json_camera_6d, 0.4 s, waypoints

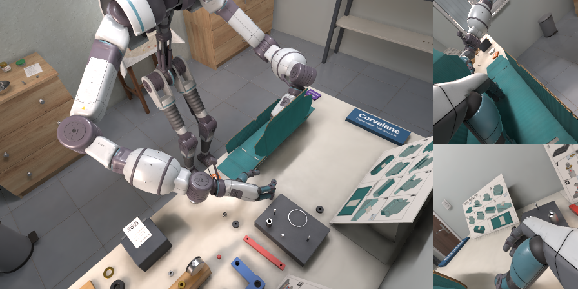R 176 129 967, 68 -26 69, 70 50 -51, 51, tips 22 22 153, 30 95 155, 6 92 155. L 294 -71 1173, 18 71 68, 73 -56 39, 112, tips 20 7 153, 27 -124 154, 6 -128 154. Base. Camera 907, -10 -63 -77
{"right": {"position": [0.176, 0.129, 0.967], "rotation": [0.213, -0.827, -0.520, 0.704, 0.499, -0.505], "gripper": 0.051, "thumb": [0.022, 0.022, 0.153], "index": [0.030, 0.095, 0.155], "middle": [0.006, 0.092, 0.155]}, "left": {"position": [0.294, -0.071, 1.173], "rotation": [-0.654, -0.426, 0.625, 0.733, -0.560, 0.386], "gripper": 0.112, "thumb": [0.020, 0.007, 0.153], "index": [0.027, -0.124, 0.154], "middle": [0.006, -0.128, 0.154]}, "base": [0.000, 0.000, 0.000]}

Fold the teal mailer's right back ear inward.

{"right": {"position": [0.197, 0.119, 1.003], "rotation": [0.193, -0.818, -0.543, 0.698, 0.503, -0.510], "gripper": 0.042, "thumb": [0.022, 0.025, 0.153], "index": [0.030, 0.090, 0.155], "middle": [0.006, 0.089, 0.154]}, "left": {"position": [0.296, -0.064, 1.184], "rotation": [-0.654, -0.430, 0.622, 0.730, -0.575, 0.369], "gripper": 0.112, "thumb": [0.021, 0.006, 0.153], "index": [0.030, -0.123, 0.155], "middle": [0.006, -0.127, 0.154]}, "base": [0.000, 0.000, -0.001]}
